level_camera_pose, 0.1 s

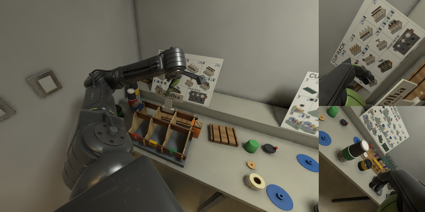R 527 309 -206, 30 94 -17, 50 0 87, 71, tips 15 4 125, 24 90 126, 6 90 126, -9 40 66, -22 39 60. L 56 330 495, -24 95 20, -42 9 -90, 78, tips 14 0 124, 24 -93 125, 6 -93 125, -10 -40 66, -22 -39 59. Base. Head 55 42. Camera 620, 0 67 74, 100 0 0
R632577198530594483550500587071t500500500i500500500m500500500r500500500l500500500 L514582374476595520458509410078t500500500i500500500m500500500r500500500l500500500 B500500500 E500500

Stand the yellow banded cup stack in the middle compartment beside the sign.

R632577198530594483550500587072t499499500l501500500 L512578376475595520457508410078t500499500m499499501
